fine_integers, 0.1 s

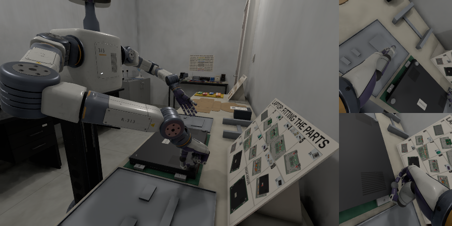R 607 -190 25, 2 2 -100, 63 77 2, 9, tips 18 30 106, 19 63 108, 7 45 62, -11 43 56, -22 42 51. L 465 256 110, 30 -81 -50, -54 -58 61, 30, tips 56 -104 74, 27 -143 97, 4 -154 102, -18 -145 97, -40 -123 85. Base. Camera 688 -690 380, -31 90 -30, 94 33 3
60664,-18971,2506,10532,29511,370,916,1782,2984,10644,1875,6265,10819,650,4533,6239,-1054,4335,5564,-2185,4154,5111,46541,25645,11036,21233,-4615,6696,2954,5589,-10401,7413,2679,-14342,9713,430,-15369,10174,-1771,-14498,9744,-3970,-12293,8531,0,0,0

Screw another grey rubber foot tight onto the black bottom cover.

60635,-18959,2261,10529,29509,365,0,1710,3283,10444,1971,5561,10442,653,4536,6231,-1079,4373,5528,-2137,4150,5122,46543,25638,11040,21233,-4614,6692,2949,5675,-10402,7381,2685,-14339,9717,432,-15276,10263,-1758,-14470,9772,-3965,-12248,8527,0,-2,0
